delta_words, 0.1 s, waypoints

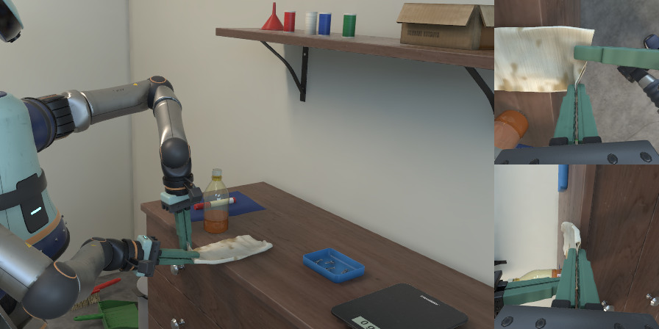R -105 563 1180, 83 25 50, -21 97 -13, 2. L -128 551 1233, 10 99 8, -77 13 -62, 3. Camera 581, 1 28 96, 100 -3 0

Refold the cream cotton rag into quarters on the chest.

R right 20 up 20 away 10 tipaway 0 close 2 L right 20 up 20 away 10 tipaway 0 close 3
